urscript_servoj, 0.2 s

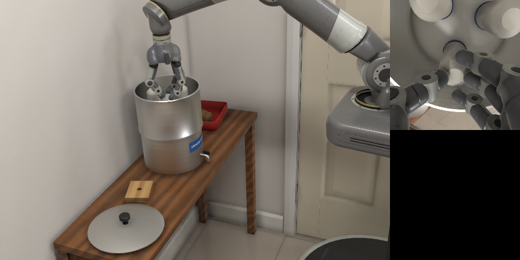R joints -27 45 -24 69 -6 83 112, 714 153 963, 0 0 -100, -68 -73 0, 19, tips 0 -21 174, 30 9 177, 0 22 178, -30 7 177. Torso joints 705. Base. Camera -244 1401 1640, 50 -73 -47, -84 -53 -7
servoj([-0.4699, 0.7845, -0.4224, 1.2014, -0.0993, 1.4429, 1.9527])
rq_move(223)
set_thumb([0.000, -0.021, 0.174])
set_index([0.030, 0.009, 0.177])
set_middle([0.000, 0.022, 0.178])
set_ring([-0.030, 0.007, 0.177])
set_torso([0.705])
set_base([0.000, 0.000, 0.0000])

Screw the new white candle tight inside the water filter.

servoj([-0.5286, 0.8179, -0.5351, 1.2030, -0.0101, 1.4496, 2.3637])
rq_move(249)
set_thumb([0.000, -0.018, 0.174])
set_middle([0.000, 0.017, 0.177])
set_base([0.000, 0.000, -0.0004])
